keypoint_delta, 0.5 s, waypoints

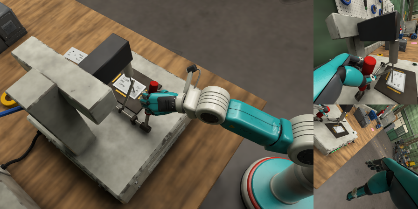R 264 336 418, 0 100 0, -79 0 62, 63, tips 10 -8 81, 14 69 82, 3 70 83, -8 70 80, -19 69 68. L -57 492 313, -46 61 65, 89 28 36, 12, tips 10 -17 83, 14 -40 83, 3 -40 83, -8 -40 81, -18 -42 72. Camera 715, -7 87 50, 100 8 0

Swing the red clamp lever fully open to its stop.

R499500500 L479505466485468516502485512t499492498i500500500m500500500r500504497l500500500
